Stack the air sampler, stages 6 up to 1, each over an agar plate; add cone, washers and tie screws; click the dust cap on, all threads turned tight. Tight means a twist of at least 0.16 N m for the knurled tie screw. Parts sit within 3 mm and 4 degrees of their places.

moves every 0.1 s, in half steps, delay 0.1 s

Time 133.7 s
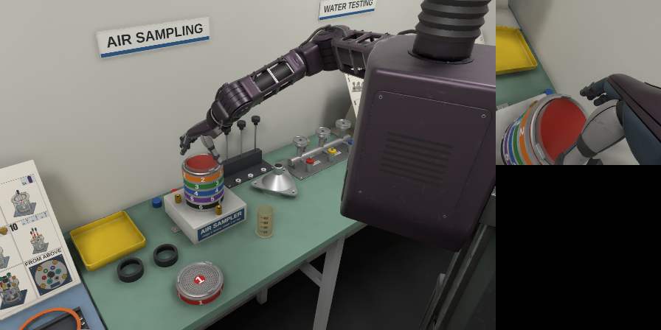C533 R472625456500600505411498546080t512481599i517593603m503596602r490595600l477588585e552560469

Rl500503498
Rt500501500l500502499
Rt500501500l500502498
Rl499503498
R500500497
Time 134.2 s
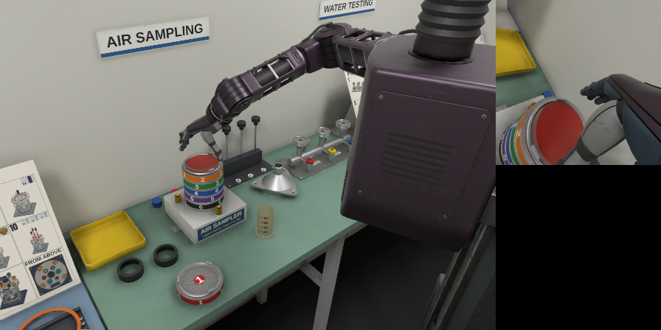C533 R472623456500600505411498546080t512482600i517594602m503596602r490596599l477591583e552558469

Rt500502501i501501499m500498501r500493502
Rt500504502i502498501m501497502r500465500l501483507
Rt500506503i502496502m502495503r501442478l504454503
Ri502497501m502495502r502450461l506442479
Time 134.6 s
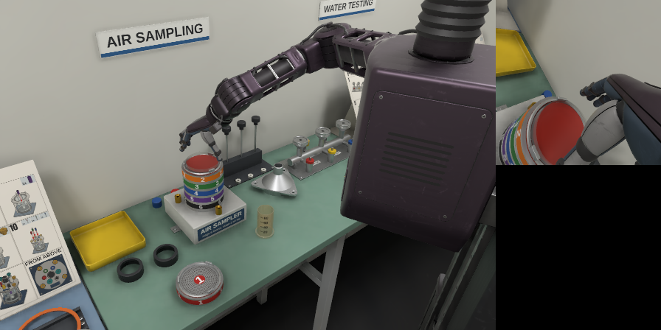C533 R472623456500600505411498546080t512484601i518592603m504595603r489584601l476590584e552558469

Rr502474459l504460462
Rm500498501r501494477
Rl500499487
Rr500500497l501500495
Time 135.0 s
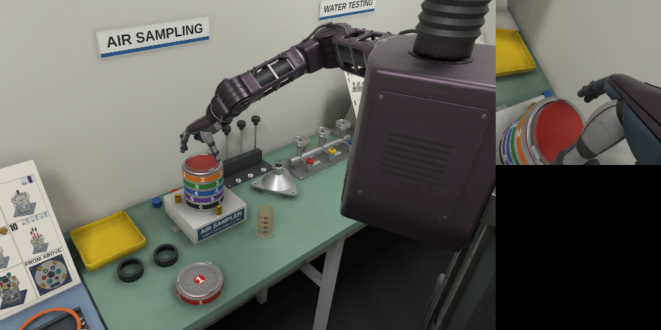C533 R472623456500600505411498546080t512489603i520589604m505590605r492534559l482532555e552558469

hold
R500492497t500514502i500486502m500491500
R499474496497496497500t500517502i500484502m500488500
R498460491498492494500t500515501i500486501m500489500
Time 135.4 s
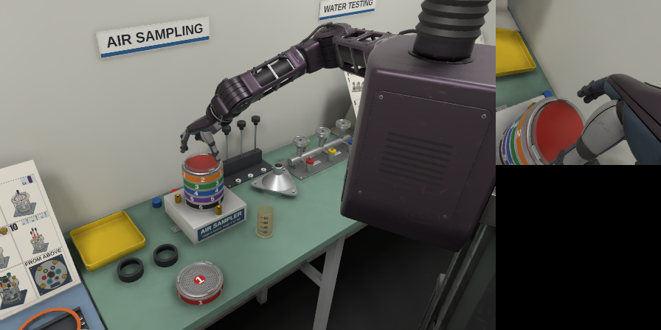C533 R472623456500600505411498546080t512492604i520586605m505588606r492534556l482532551e552558469

R496460480496490493500t500510500i500491500m500489500
R496474464496490493500t500510500i500491500m500488500
R491498447495490491500t500513500i500491500m500488500e469492492
R487524430495486488500t500511500i500489500m500488500e454500487
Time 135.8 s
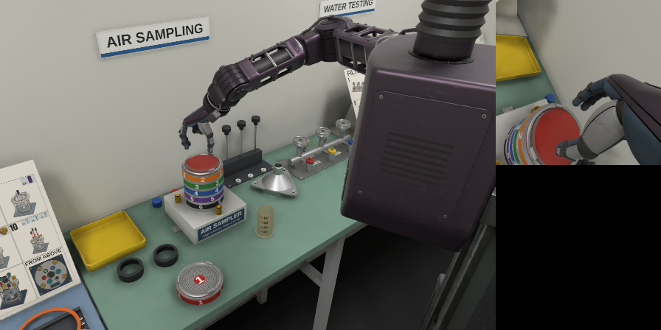C533 R472616452504600502409503540048t512510605i520569606m505572606r492534556l482532550e551554470

R484550414494482484500t500506499i500493499m500489499
R481566401492478481500t500504499i500494499m500494499
R481578392492476481500t500501499m500499499
R480580388493474480500t501505499i500496499m500500499r500500499l500501499
